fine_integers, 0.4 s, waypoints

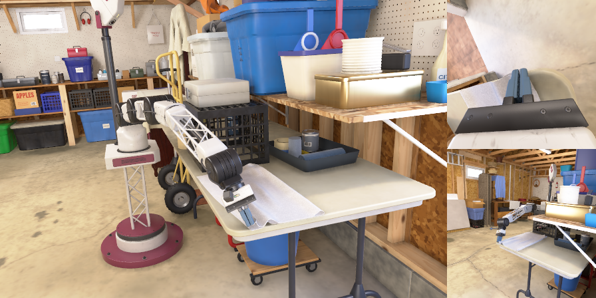R 317 -1351 763, 25 -47 -85, -91 19 -37, 2. Camera -3 -2274 1270, 25 93 -27, 96 -28 -6
31741,-135148,76343,17626,-23532,8355,172

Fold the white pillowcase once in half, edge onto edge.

30488,-134986,75945,17620,-23537,8322,145
